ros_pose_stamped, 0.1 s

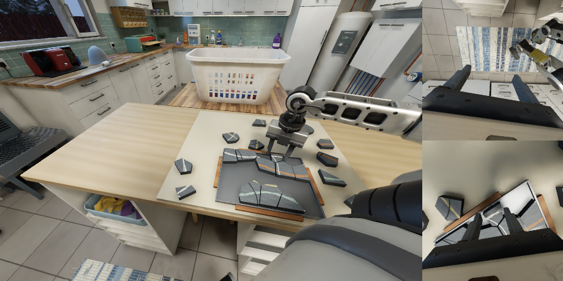R 310 -428 43, 0 0 -100, -88 -48 0, 48. L 289 341 115, 1 -1 -100, -77 -64 0, 92. Base. Head -29 40. Camera 114 -42 410, 67 -37 -64, -49 -87 0
right_pose: {position: {x: 0.3102, y: -0.4283, z: 0.0427}, orientation: {x: 0.860, y: -0.511, z: -0.001, w: 0.001}}
right_gripper: {position: 0.0484}
left_pose: {position: {x: 0.2894, y: 0.3411, z: 0.1148}, orientation: {x: 0.905, y: -0.424, z: 0.005, w: 0.002}}
left_gripper: {position: 0.0918}
base: {forward: 0.0000, left: 0.0000, turn_left: 0.000}
head: {pan: -0.512, tilt: 0.699}

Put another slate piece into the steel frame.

right_pose: {position: {x: 0.3119, y: -0.4293, z: 0.0607}, orientation: {x: 0.862, y: -0.507, z: -0.001, w: 0.001}}
right_gripper: {position: 0.0634}
left_pose: {position: {x: 0.2893, y: 0.3412, z: 0.1148}, orientation: {x: 0.905, y: -0.424, z: 0.005, w: 0.002}}
